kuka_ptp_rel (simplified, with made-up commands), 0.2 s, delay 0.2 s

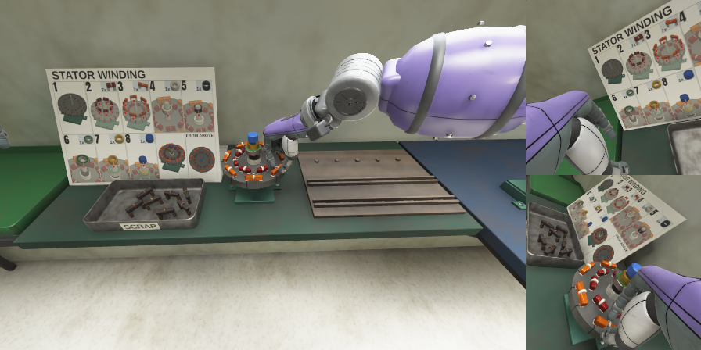R joints 141 42 -106 106 86 -44 22, 560 -54 102, 4 3 -100, 70 72 5, 4, tips 16 34 124, 17 60 126, 7 45 63, -10 43 55. L joints 152 83 -94 111 73 -88 51, 495 418 204, 0 0 -100, -91 -42 0, 21, tips 15 -22 124, 15 -71 125, 6 -43 74, -10 -40 66. Torso joints 306. Base. Head -3 41. Camera 202 -4 385, 75 -3 -66, -4 -100 0

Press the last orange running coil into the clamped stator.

R: PTP_REL {A1 3.88, A2 3.12, A3 0.28, A4 1.81, A5 1.68, A6 -3.66, A7 1.74}
R: GRIP(19.5)
R: SET_thumb({thumb_x -1.1, thumb_y -7.3, thumb_z 0.1})
R: SET_index({index_x -1.1, index_y 7.2, index_z 0.1})
R: SET_middle({middle_x 0.0, middle_y -1.0, middle_z 6.2})
R: SET_ring({ring_x 0.0, ring_y -2.6, ring_z 5.9})
L: PTP_REL {A1 -0.22, A2 0.04, A3 -0.18, A4 0.19, A5 -0.16, A6 0.21, A7 0.21}
L: GRIP(20.4)
SET_torso({t1 2.1})
